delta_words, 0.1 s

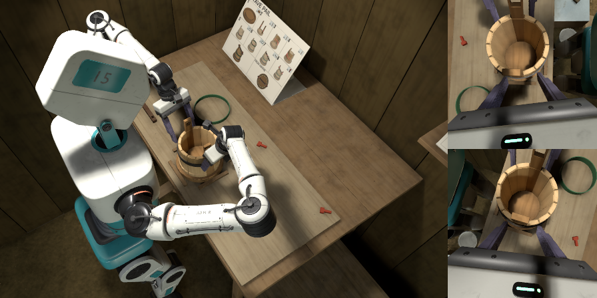R -34 1176 736, -23 94 25, 74 0 67, 81. L -148 1178 861, 23 94 -26, -73 -1 -68, 81. Base. Camera 1299, 0 83 56, 100 0 0

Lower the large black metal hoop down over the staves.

R left 3 down 20 away 4 tipaway 1 close 1 L right 3 down 20 near 4 tipnear 1 tipright 1 close 1 B500500500
